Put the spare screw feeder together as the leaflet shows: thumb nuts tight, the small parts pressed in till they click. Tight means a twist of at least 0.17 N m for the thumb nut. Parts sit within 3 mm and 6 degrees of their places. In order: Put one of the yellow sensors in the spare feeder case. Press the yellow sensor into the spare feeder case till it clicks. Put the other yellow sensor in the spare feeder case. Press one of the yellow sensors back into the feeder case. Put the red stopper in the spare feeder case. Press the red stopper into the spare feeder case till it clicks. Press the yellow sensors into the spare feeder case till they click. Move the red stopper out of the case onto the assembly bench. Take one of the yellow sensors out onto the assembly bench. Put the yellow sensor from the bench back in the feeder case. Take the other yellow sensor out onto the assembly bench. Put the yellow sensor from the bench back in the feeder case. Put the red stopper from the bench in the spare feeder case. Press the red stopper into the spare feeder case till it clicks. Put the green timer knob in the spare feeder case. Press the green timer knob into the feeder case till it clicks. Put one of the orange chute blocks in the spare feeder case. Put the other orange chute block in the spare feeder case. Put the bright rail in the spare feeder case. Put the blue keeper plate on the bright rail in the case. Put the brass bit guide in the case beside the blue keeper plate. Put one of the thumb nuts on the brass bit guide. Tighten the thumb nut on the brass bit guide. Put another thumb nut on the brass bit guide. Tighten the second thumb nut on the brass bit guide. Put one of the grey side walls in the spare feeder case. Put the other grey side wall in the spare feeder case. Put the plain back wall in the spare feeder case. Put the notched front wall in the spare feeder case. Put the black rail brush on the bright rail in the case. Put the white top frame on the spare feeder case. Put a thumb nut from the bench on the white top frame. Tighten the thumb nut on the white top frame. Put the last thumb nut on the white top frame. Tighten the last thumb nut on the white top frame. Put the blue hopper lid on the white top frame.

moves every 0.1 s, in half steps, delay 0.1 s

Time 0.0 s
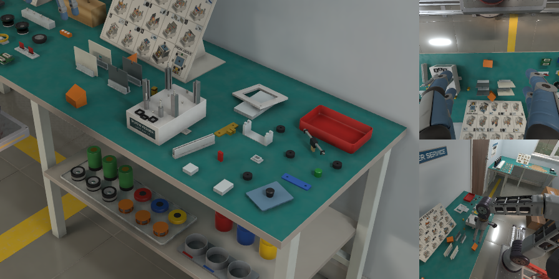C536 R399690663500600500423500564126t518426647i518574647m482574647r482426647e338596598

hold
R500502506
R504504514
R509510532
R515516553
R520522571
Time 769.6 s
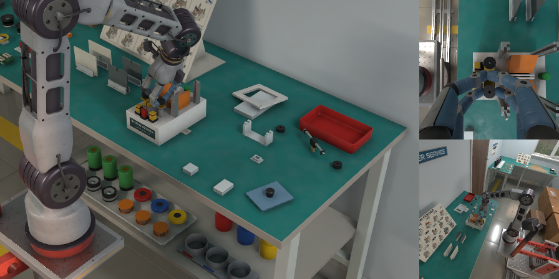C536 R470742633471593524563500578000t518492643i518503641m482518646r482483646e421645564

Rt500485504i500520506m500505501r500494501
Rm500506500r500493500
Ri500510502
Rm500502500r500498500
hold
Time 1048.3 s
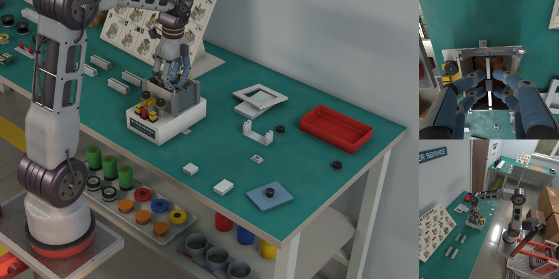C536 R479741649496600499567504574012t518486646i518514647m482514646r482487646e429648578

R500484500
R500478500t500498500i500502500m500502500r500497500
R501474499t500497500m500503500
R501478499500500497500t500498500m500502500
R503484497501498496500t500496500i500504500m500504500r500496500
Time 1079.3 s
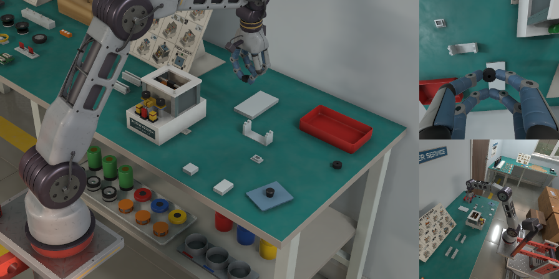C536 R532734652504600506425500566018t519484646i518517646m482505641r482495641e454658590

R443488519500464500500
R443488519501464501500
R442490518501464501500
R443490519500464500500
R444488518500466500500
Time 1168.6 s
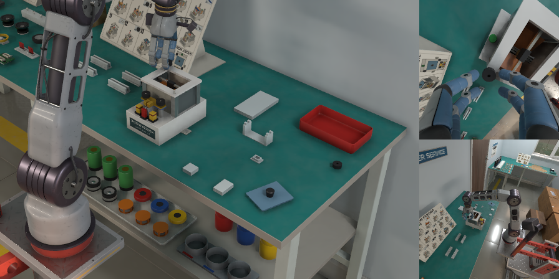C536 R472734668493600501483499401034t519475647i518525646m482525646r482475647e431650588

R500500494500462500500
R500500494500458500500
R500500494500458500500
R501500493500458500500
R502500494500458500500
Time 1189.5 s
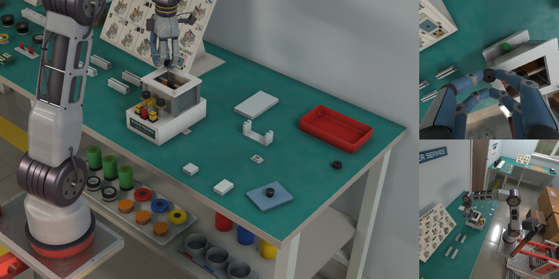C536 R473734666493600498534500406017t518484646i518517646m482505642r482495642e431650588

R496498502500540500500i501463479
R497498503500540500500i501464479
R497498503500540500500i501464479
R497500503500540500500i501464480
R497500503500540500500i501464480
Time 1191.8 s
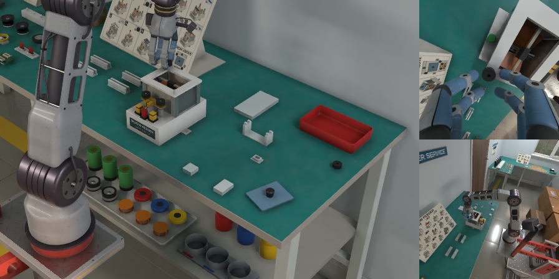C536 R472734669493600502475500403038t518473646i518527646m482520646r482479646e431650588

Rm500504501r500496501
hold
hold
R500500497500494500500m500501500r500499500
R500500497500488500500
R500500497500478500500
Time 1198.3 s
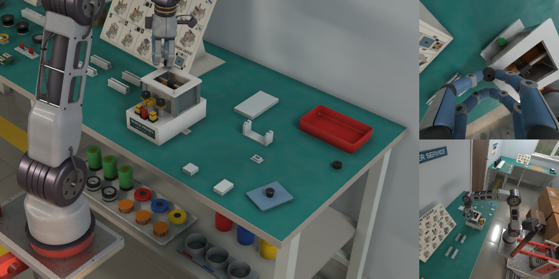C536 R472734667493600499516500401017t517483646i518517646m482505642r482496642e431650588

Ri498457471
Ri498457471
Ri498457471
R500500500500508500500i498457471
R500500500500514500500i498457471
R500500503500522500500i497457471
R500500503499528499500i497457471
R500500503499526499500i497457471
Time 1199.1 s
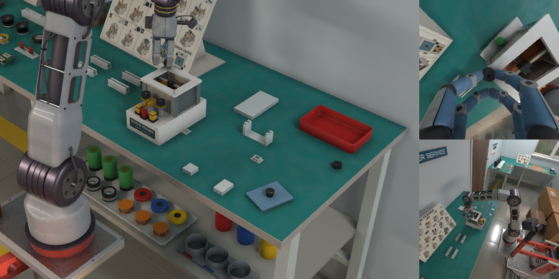C536 R472734667493600499507500400017t517484646i518517646m482505642r482496642e431650588

R501500501500520500500t502533481i497457471
R500500500500512500500i497457471
Ri497457471
Ri497457471
Ri497457471
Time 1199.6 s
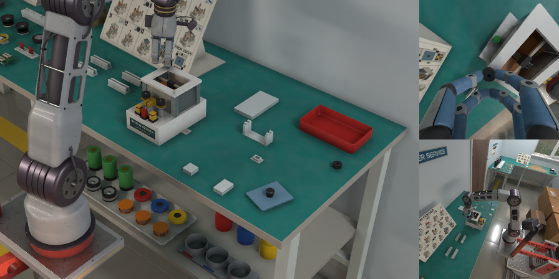C536 R472734668493600500496500400018t517483646i518517646m482505642r482496642e431650588

Ri497457471
Rt501518493i498475489m500482491r500518490
Rt500499500i500499500m500499500r500501500
Ri500501500m500501500r500499500
hold
Rt500500499m500500499r500500499
Ri500501500
Rt501496499i500504500m500504500r500496500
Rt501493500i500509500m500512502r500486502
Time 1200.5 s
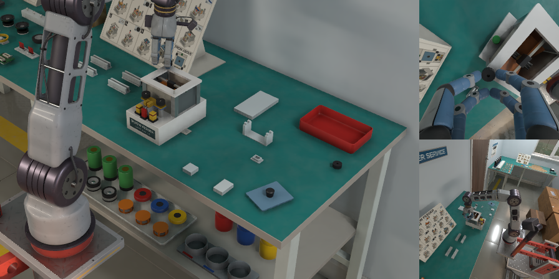C536 R472734668493600500495499400025t517479646i518520646m482508642r482493643e431650588

Rt502493500i500507500m500514503r500485503
Rt501497500i500503500m500512503r500487503
Rt501501500m500508502
Rr500496501
hold
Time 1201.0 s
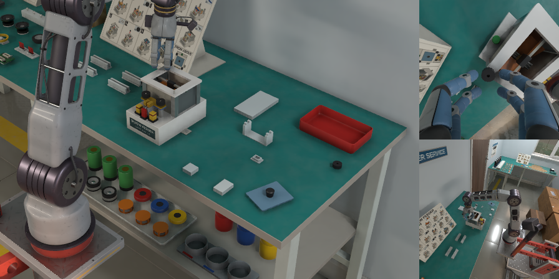C536 R472734668493600500495499400035t519475646i518525646m482524646r482476646e431650588

hold
R500492500
R501482499
R504464498
R508454497500498500500
R516460491500484500500
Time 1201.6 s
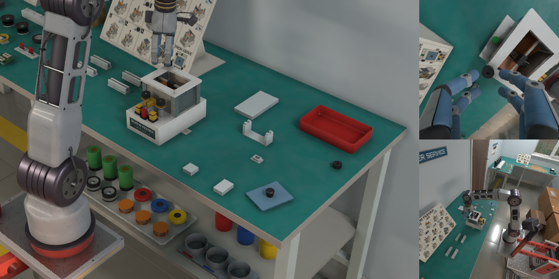C536 R473728667493600500495499400034t519475646i518525646m482524646r482476646e430650587

R526474486500470500500
R536488481500462500500
R540492482500460500500
R541494481500460500500
R540494479500460500500
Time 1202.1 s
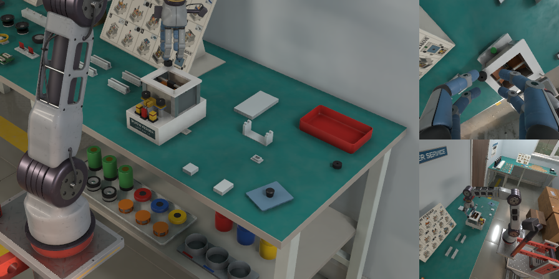C536 R481724663493600498525500403034t519475646i518525646m482524646r482476646e433650586

R541494478500460500500
R541494478500460500500
R540494476500460500500
R538494478500460500500
R540494479499460499500
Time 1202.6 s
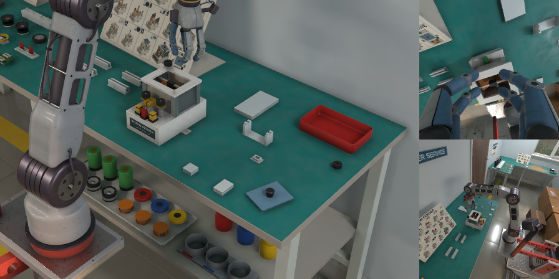C536 R491722657494600496557500418034t519475646i518525646m482524646r482476646e436651586

R541494481499460499500
R540494479500460500500
R540494479500460500500
R541494478500460500500
R542494476500460500500
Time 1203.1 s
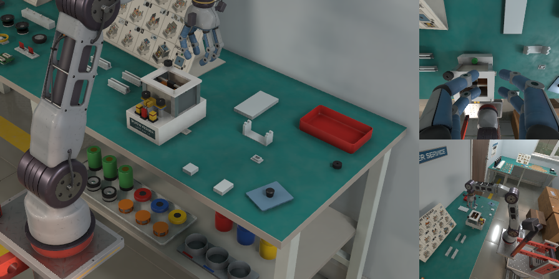C536 R501721652496600494582500442034t519475646i518525646m482524646r482476646e439652586

R541494475500462500500
R540496476499462499500
R541500478499460499500
R543502479500460500500
R544504478500460500500
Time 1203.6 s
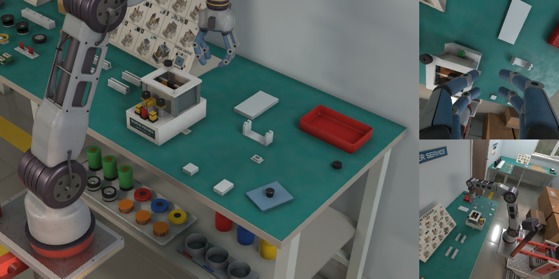C536 R511720646498600493596500473034t519475646i518525646m482524646r482476646e443653586

R545506476500460500500
R547506475500460500500
R547506475500460500500
R545508476501460499500
R545508476501460499500
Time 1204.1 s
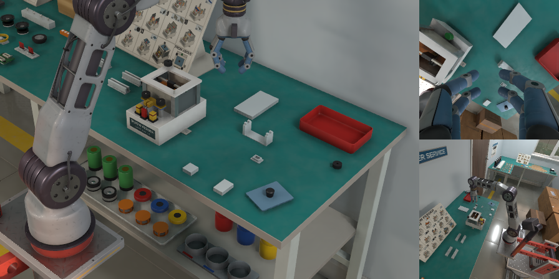C536 R523722639500600493600500508034t519475646i518525646m482524646r482476646e448654585

R547508475500460500500
R547506477499460499500
R547506477499460499500
R544506478500460500500
R545510476500462500500
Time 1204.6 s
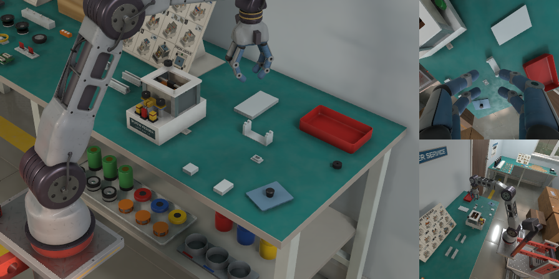C536 R534723633503600494591500541034t519475646i518525646m482524646r482476646e454656585

R545510476501462499500
R545510476500460500500
R542506476500460500500
R542506476500460500500
R545506476499460499500
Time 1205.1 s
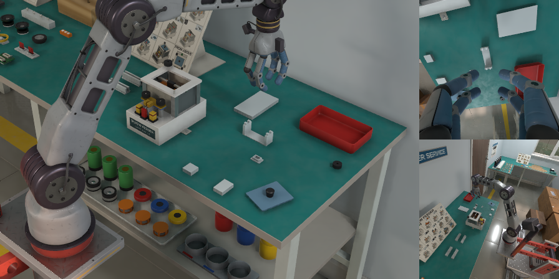C536 R545725627505600496572500569034t519475646i518525646m482524646r482476646e460659584

R547512475499460499500
R548512473501460499500
R551518470500460500500
R553520470500460500500
R552524471500460500500
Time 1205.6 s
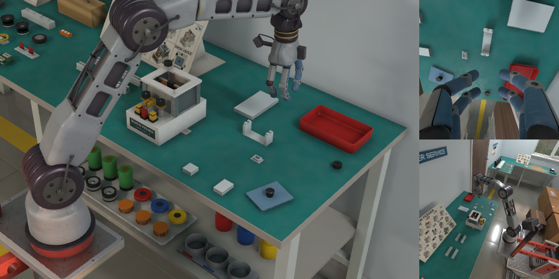C536 R558729620506600497544500590034t519475646i518525646m482524646r482476646e468663583

R552526471500462500500
R551528473499462499500
R551526473500460497500
R549526472501460499500
R549526472500460500500
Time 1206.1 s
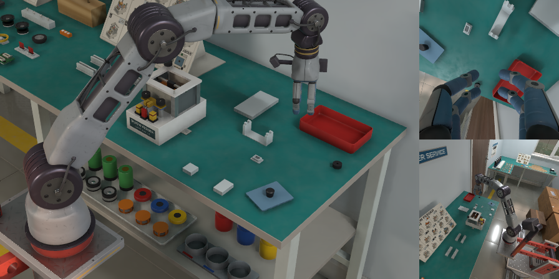C536 R570735613507600500511499599034t519475646i518525646m482524646r482476646e477669581

R551528473500460500500
R552526474500460500500
R552526471500460500500
R551528473500460500500
R551526473500460500500
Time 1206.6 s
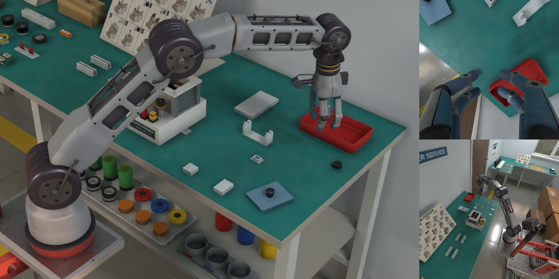C536 R583742606506600502476499597034t519475646i518525646m482524646r482476646e488678579

R551528476500460500500
R549528474500460497500
R544534475500462497500
R530542484500466500500
R515550492500470500500
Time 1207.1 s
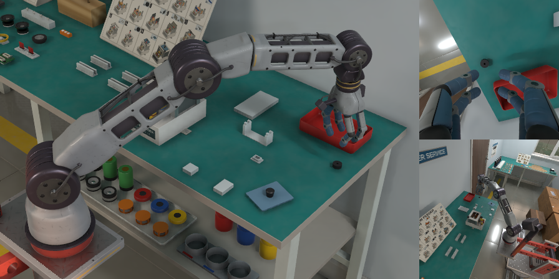C536 R594750600505600504446500584034t519475646i518525646m482524646r482476646e498689577

R504542498500478500500
R501528499500486500500
R500514500500492500500
hold
hold
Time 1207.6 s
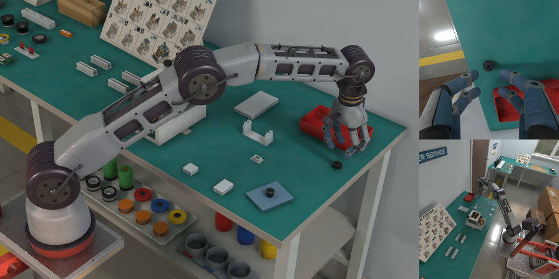C536 R594757600505600505436499577034t519475646i518525646m482524646r482476646e499691576

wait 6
R500504500
R503506500
R503514500
R501520499
R500524500
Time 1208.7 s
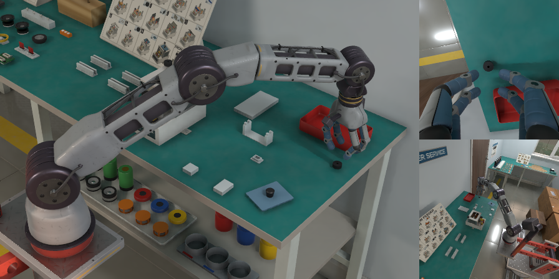C536 R595758600505600505436499577034t519475646i518525646m482524646r482476646e499691576

R500526500
R501528501
R501530501
R499528501
R497524500499500499500
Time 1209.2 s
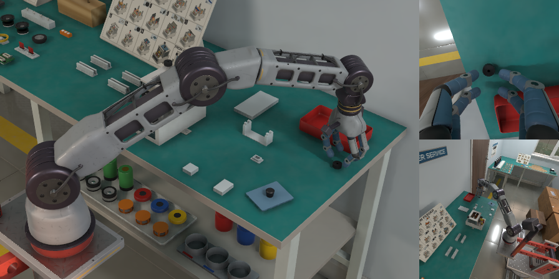C536 R595765600505600505436499577034t519475646i518525646m482524646r482476646e500692577

R500516500
R500510500
R503506500
hold
hold
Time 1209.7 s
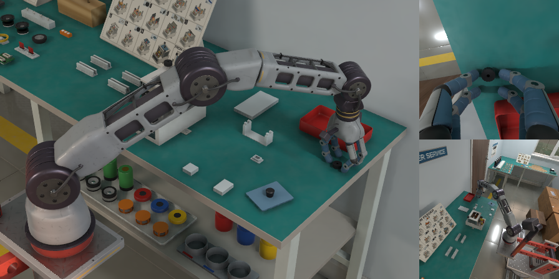C536 R595768600505600504436500577034t519475646i518525646m482524646r482476646e500692577

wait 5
Ri500499501
R499500499
hold
R497500497t500502500i500497500m500498500r500502500
Rt500506500i500494499m500495500r500506500
Rt500509500i500491499m500491500r500509500
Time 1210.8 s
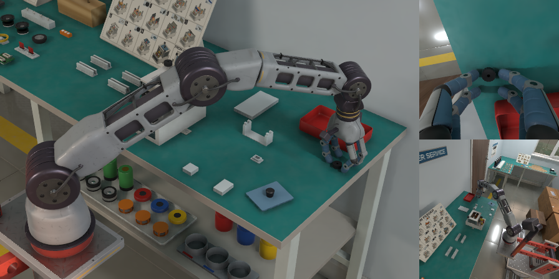C536 R594768599505600504436500577032t519476646i518524647m482524646r482476646e500692577

Rt500510501i500495500m500490501r500509501
Rt500504500i500496500m500496500r500505500
Rt500498500i500501500m500496500r500504500
Rt500508497i500487496m500491496r500510496
Rt500517492i500476489m500479490r500521489
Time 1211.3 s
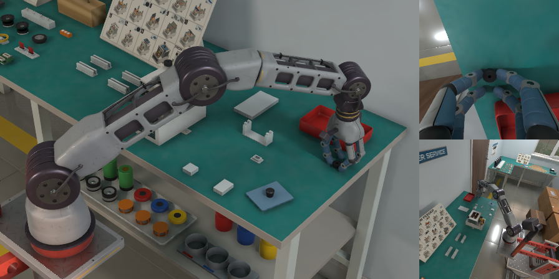C536 R594768599505600504436500577022t519481647i518520647m482514646r482486647e500692577

Rt500525488i500467483m500472484r500528483
Rt500523489m500479488r500521488
Ri500468484
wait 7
R500498500
R500494500
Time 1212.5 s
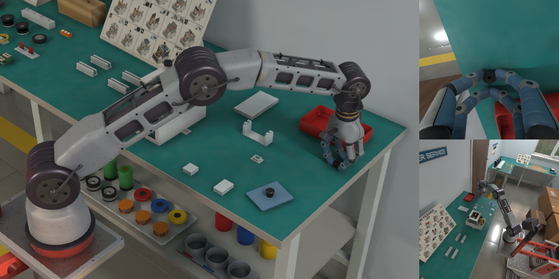C536 R594768599505600504436500577017t519485646i518517646m482505642r482495642e500692577

R500490500
R501488499
R503490500
R500492500
hold
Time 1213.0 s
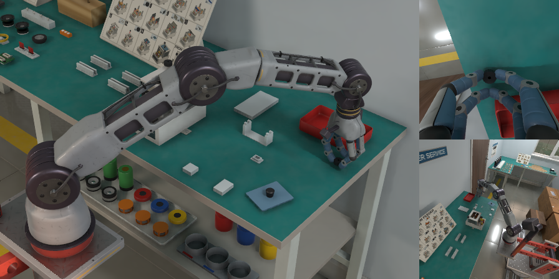C536 R595766599505600504436500577017t519485646i518517646m482505642r482495642e500691577

hold
hold
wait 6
R500492500
R497482500
R492464501
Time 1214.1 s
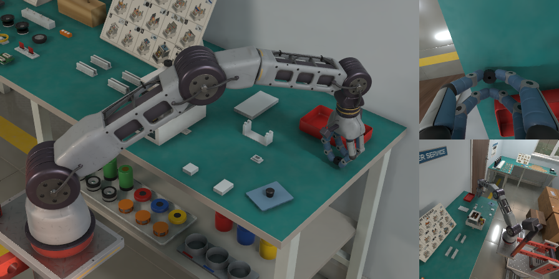C536 R594764599505600504436500577017t519485646i518517646m482505642r482495642e499691577

R485452502
R468448506501492499500
R448454513500484500500
R434458517500478500500
R430466518500476503500
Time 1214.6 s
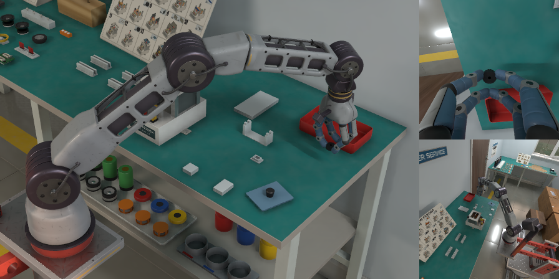C536 R585753602506600505429501571017t519485646i518517646m482505642r482495642e490680576

R427464519501474501500
R427466519500474500500
R426464517500474500500
R426470517499474501500
R426468520499474501500
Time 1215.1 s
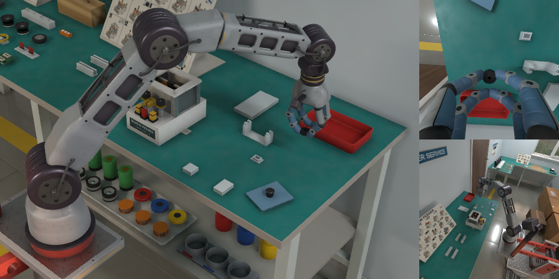C536 R567744606504600506415500553017t519485646i518517646m482505642r482495642e475666576

R427468519499474501500
R427466519501474501500
R426466520501474501500
R426466520501474501500
R427468519499474501500
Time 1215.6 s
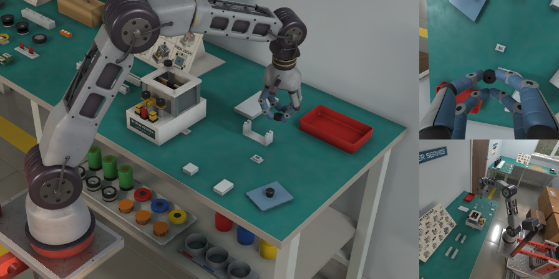C536 R548736612503600507405500533017t519485646i518517646m482505642r482495642e460656575

R427468516499474501500
R425470519499472501500
R420476520501472501500
R421486523501470501500
R421490523500470500500
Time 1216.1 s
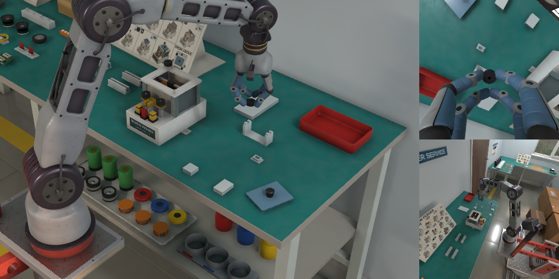C536 R529730617501600507400500509017t519485646i518517646m482505642r482495642e445650572

R422488527499468501500
R422486527499468501500
R424488526500470503500
R422488525501470501500
R421486526501470501500
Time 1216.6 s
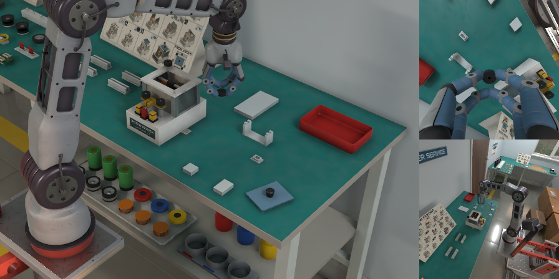C536 R510727623498600507402500482017t519485646i518517646m482505642r482495642e432647570

R419488525500470500500
R422490522500470500500
R423494523500470500500
R424500526500472503500
R432514525500478503500
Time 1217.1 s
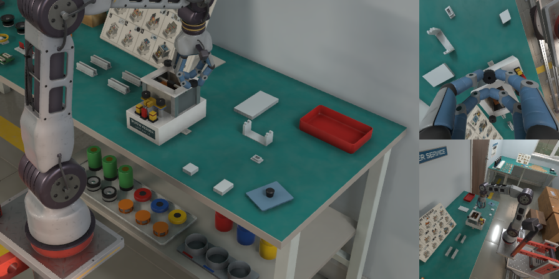C536 R490725630497600506409500458017t519485646i518517646m482505642r482495642e422645565

R445524523500484500500
R461522516500490500500
R477514511
R490506505
hold
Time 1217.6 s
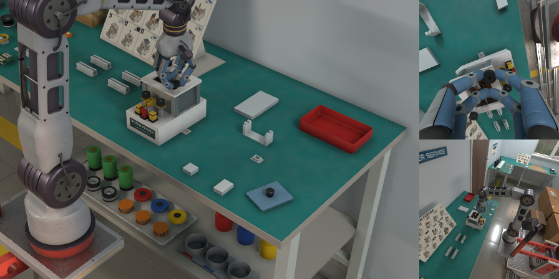C536 R481729634496600506413500451017t519485646i518517646m482505642r482495642e420645564

hold
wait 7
R500502500
R500506500
R500508500
R500508500
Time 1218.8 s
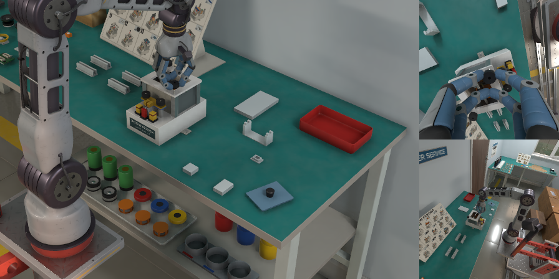C536 R481730634496600506413500451017t519485646i518517646m482505642r482495642e420645564

R500506500
R500506500
hold
R500502500
hold
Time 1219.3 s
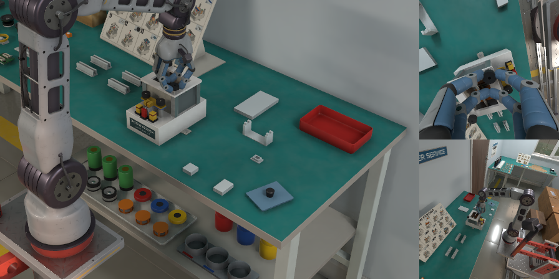C536 R481731634496600506413500451017t519485646i518517646m482505642r482495642e420645565

hold
hold
Ri501468483
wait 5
R499502499
hold
R499502499
R500504500
hold
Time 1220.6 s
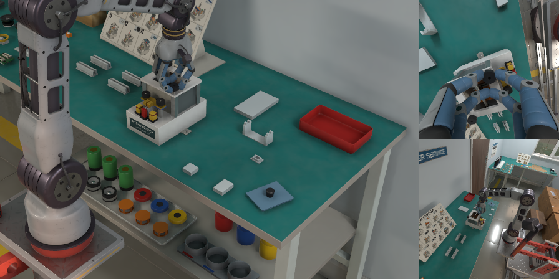C536 R481732633496600506413500451017t519485646i518517646m482505642r482495642e420645564

hold
R500502500
hold
hold
hold
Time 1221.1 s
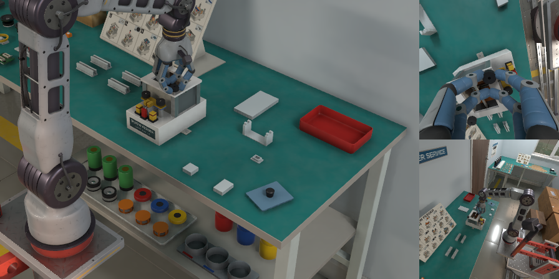C536 R481732634496600506413500451017t519485646i518517646m482505642r482495642e420645565

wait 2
R500502500
hold
R500504500
R500504500
R500504500
R501504501
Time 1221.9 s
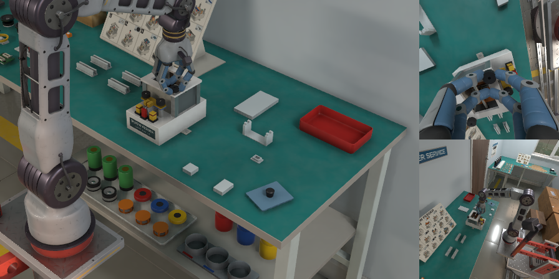C536 R481733634496600506413500451016t519485646i518517646m482505642r482495642e420645565

hold
R500502500
hold
hold
hold
hold
hold
hold
hold
hold
R500502500
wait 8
R500502500500504500500
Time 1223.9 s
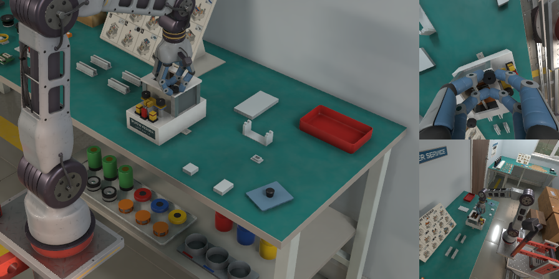C536 R481734634496600506413500451016t519485646i518517646m482505642r482495642e420645565

R501502501500512500500
R503502500500524500500
R504502501500532500500
R504502501500538500500
R504502501500542500500
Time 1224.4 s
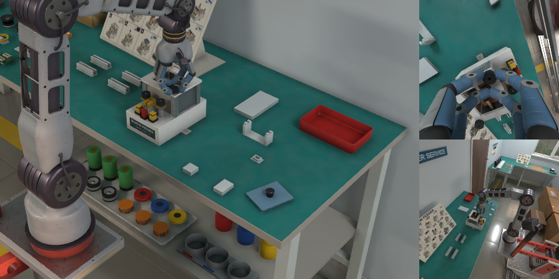C536 R482734634498600506405500469016t519485646i518517646m482505642r482495642e420645565

R503502500501544501500
R504502498501544501500
R504502498500542500500
R504504498500542500500
R504502498500542500500
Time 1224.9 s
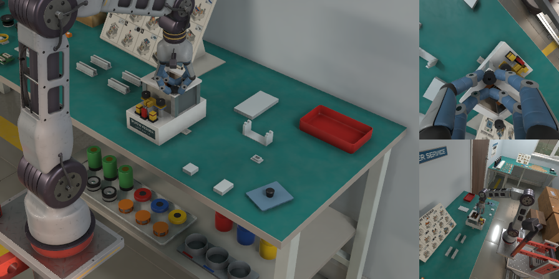C536 R483734634500600507400500505016t519485646i518517646m482505642r482495642e420645564

R504502498500544500500
R504502498500544500500
R504502498500544500500
R504502498500542500500
R504502498500542500500
